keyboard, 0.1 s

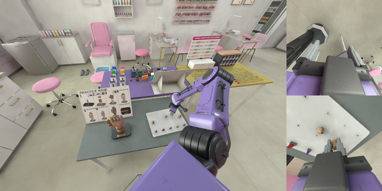R 265 744 510, 0 100 0, 54 0 84, 18. L -493 431 -191, 0 100 0, -75 0 66, 94. Head -42 45. Camera 801, 0 71 71, 100 0 0

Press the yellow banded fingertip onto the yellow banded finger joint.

R> a18 r14 s5 q1 x18
